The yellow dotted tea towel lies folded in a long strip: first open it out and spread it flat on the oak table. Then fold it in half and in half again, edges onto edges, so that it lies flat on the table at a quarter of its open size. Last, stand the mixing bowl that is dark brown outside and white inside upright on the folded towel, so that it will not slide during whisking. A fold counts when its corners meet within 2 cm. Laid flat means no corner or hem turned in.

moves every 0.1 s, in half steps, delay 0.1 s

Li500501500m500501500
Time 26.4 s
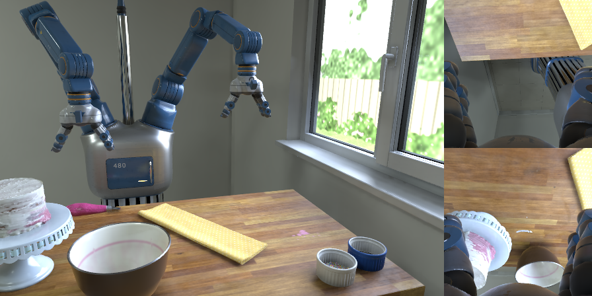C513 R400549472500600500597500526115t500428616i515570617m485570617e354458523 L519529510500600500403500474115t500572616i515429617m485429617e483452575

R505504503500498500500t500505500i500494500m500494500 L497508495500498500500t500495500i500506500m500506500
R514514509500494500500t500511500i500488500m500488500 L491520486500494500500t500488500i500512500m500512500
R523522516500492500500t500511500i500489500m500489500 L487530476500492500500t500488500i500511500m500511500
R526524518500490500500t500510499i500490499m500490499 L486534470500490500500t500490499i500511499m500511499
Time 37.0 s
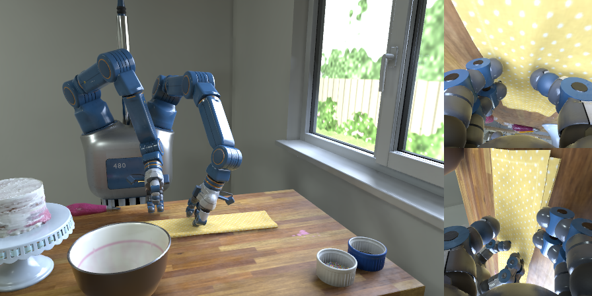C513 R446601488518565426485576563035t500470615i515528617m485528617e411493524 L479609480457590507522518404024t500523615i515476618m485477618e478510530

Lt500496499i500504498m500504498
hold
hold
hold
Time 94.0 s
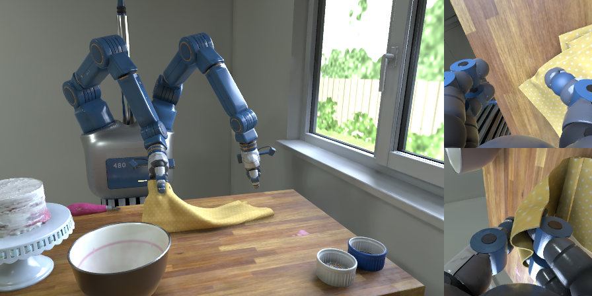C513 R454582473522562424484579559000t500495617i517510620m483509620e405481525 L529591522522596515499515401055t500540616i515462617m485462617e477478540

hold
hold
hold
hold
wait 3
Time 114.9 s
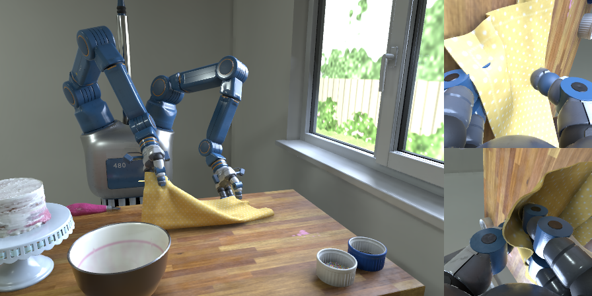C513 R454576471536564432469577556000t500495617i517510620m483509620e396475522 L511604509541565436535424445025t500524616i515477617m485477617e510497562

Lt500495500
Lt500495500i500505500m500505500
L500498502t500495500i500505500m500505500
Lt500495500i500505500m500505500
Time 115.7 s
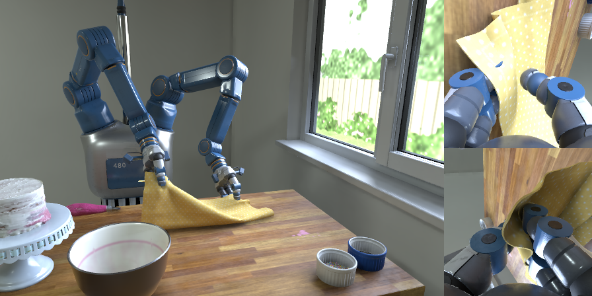C513 R454576471536564432469577556000t500495617i517510620m483509620e396475522 L511604510541565436535424445005t500513616i515486621m485486621e510496562

L498498501t500494500i500508498m500507498
Lt500494500m500506498
Lt500494499i500504498
hold
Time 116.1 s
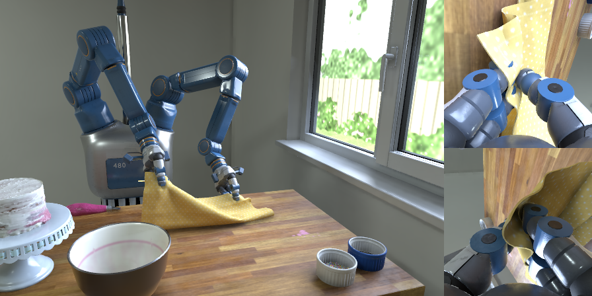C513 R454576471536564432469577556000t500495617i517510620m483509620e396475522 L510604510541565436535424445000t500508617i515492620m485492620e510496562

Lt500498499
hold
Lt500497498i499500500m500501500
Lt500494497i500502499m500502499
Lt500493496i500503498m500504498
hold
L500498502
R500494500 L502492499
R500486500500500498500 L509480496499500498500
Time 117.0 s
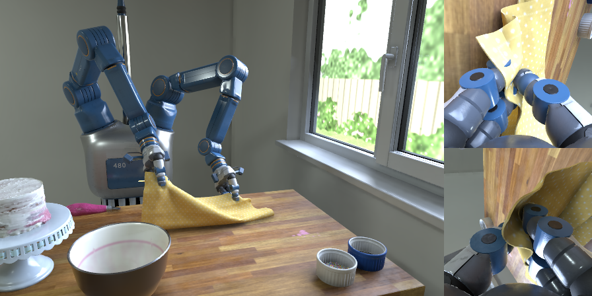C513 R454576471536564432469577556000t500495617i517510620m483509620e396475522 L510604510541565436535424445000t500506617i516491619m484492620e510496562

R500480500499500498500 L512470493
R500476498499500498500 L514464491499500498500
R503472497499500498500 L519456490499502498500
R503468497497500497500 L521450489499502498500
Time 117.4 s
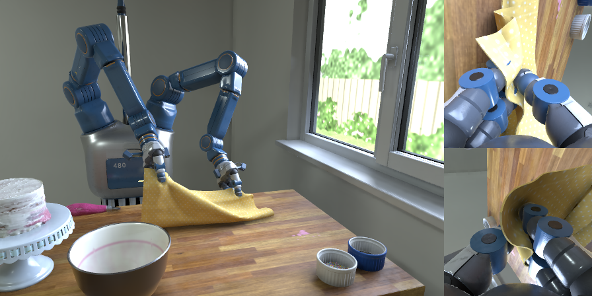C513 R454572471537563432470577556000t500495617i517510620m483509620e395473523 L513598508542563435534423446000t500506617i516491619m484492620e509491564

R501464496497500495500 L524446485499502496500
R501462496497502495500 L525440481497502495500
R502458492497502495500 L528432476497502495500e480446516
R506456491495502495500 L533428475497502495500e476444517
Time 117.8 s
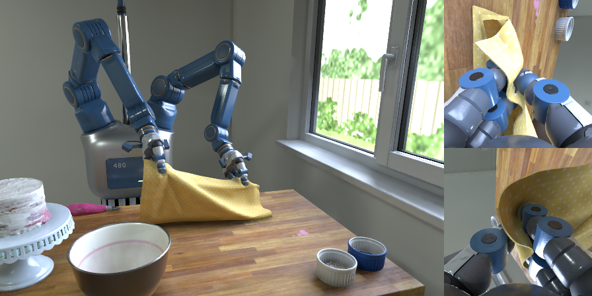C513 R454565470539561431473579554000t500495617i517510620m483509620e392468525 L518586505542561433531421447000t500506617i516491619m484492620e507481568

R507454489493502494500 L535424471497502495500
R507454489496502493500 L536420469496502493500
R509450490496502493500 L534418467496504493500
R509452488494502492500 L535418465496504493500
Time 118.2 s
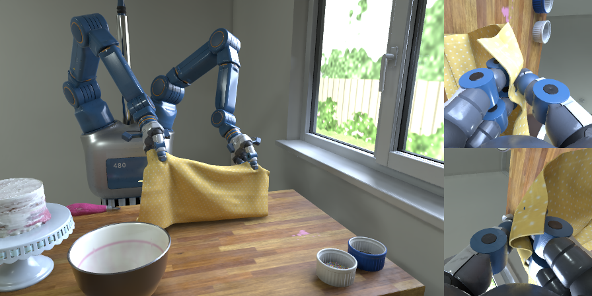C513 R456555468540556428477582552000t500495617i517510620m483509620e390464527 L526570499544558431526419448000t500506617i516491619m484492620e501470572

R509454486494502492500 L535420463496504493500
R511456486494502492500 L535420463496504493500
R514454485494502490500 L536422461496502493500
R514454483494502490500 L536422461496502493500
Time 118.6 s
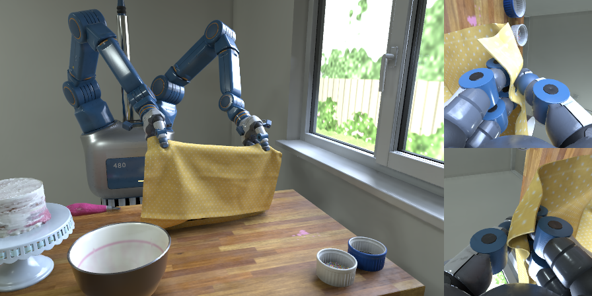C513 R458545465542551425483586548000t500495617i517510620m483509620e388461529 L533553491544553428520416450000t500506616i516491620m484492620e497463576

R515452479492502490500 L536422459494504490500
R520446474492502490500 L536422459494504490500
R524438467490504489500 L538422460494504490500
R529430462491504488500 L539422458493504488500
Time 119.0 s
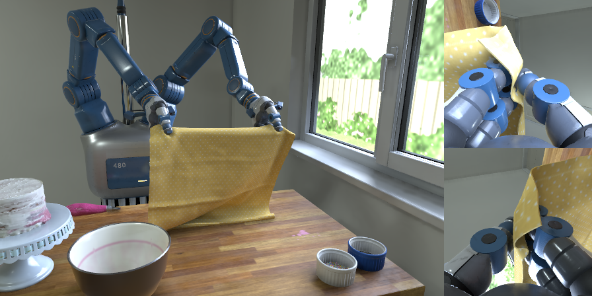C513 R462535460545544422490589544000t500495617i517510620m483509620e387459530 L541536481546548425514413453000t500506616i516491620m483492620e494459577

R533428456491504488500 L539424456493504488500
R534426452489504487500 L540428454493506488500
R534428450489504485500 L540430452493506486500
R535430449489504485500 L542432450491506486500
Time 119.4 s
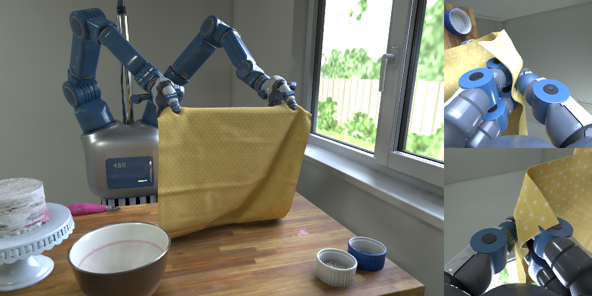C513 R470519451546534418500593538000t500495617i517510620m483509620e389460531 L548519471546540421504410457000t500506616i516491620m483492620e494460575

R532432444487504485500 L539434447491506486500
R528436441487504485500 L533438446491504486500
R520442441487504485500 L525442444491504486500
R514448442489504485500 L521450443491506486500
